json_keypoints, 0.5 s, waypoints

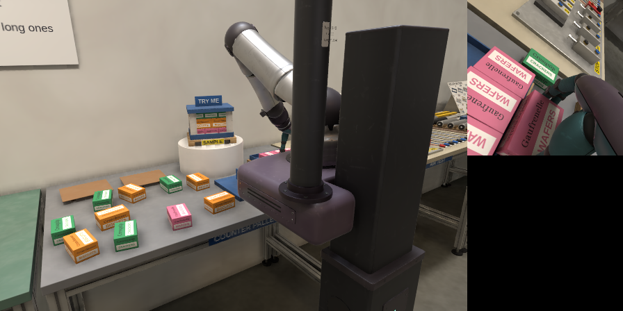R 525 -343 914, 3 -3 -100, 0 -100 3, 83, tips 15 -5 125, 23 94 126, 6 93 125, -10 43 56, -22 41 51. Base. Camera -392 490 1275, 82 -49 -29, -52 -86 -3
{"arm": {"points": [520.7, -340.0, 1033.9, 524.6, -291.5, 912.7, 524.4, -394.6, 915.3], "thumb": [15.1, -4.7, 124.7], "index": [23.3, 94.1, 126.4], "middle": [6.5, 92.8, 125.5], "ring": [-9.7, 42.5, 55.8], "little": [-21.6, 41.4, 50.7]}, "base": [0.0, 0.0, 0.000]}

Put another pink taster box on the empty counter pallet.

{"arm": {"points": [523.7, -402.8, 1033.3, 527.5, -361.5, 912.3, 527.5, -449.9, 914.4], "thumb": [15.6, 4.1, 126.7], "index": [22.8, 92.5, 126.9], "middle": [5.8, 84.9, 124.4], "ring": [-9.9, 42.0, 56.1], "little": [-21.2, 41.4, 50.6]}, "base": [0.0, -0.2, 0.000]}
